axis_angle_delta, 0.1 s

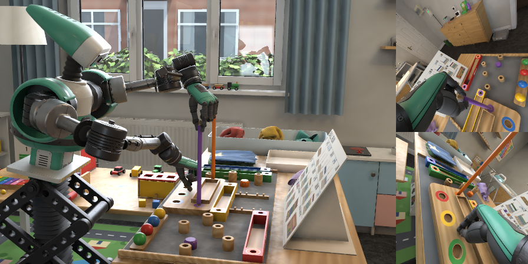R 465 44 43, 11 10 -99, 70 70 14, 0, tips 8 46 123, 18 48 125, 7 43 74, -10 41 66, -22 39 60. L 523 -98 288, -1 0 -100, -77 64 1, 2, tips 14 -33 124, 16 -57 126, 6 -45 69, -10 -42 62, -22 -40 56. Base. Camera 731 -1541 549, -14 97 -19, 99 15 1

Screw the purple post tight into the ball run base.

right position: 0.0 -0.1 -0.5; rotation: -0.51 0.78 -0.36 0.3; thumb: 0.7 -0.4 0.2; index: -0.1 0.3 0.1; middle: 0.0 0.0 -0.1; ring: 0.0 0.0 0.0; little: 0.0 0.0 0.0
left position: 0.1 0.1 -0.1; rotation: 0.58 0.81 0.11 0.1; gripper: 0.0; thumb: -0.1 -1.6 -0.4; index: 0.3 1.4 -0.5; middle: 0.0 0.0 -0.1; little: 0.0 0.0 0.0
base: 0.0 0.0 0.0
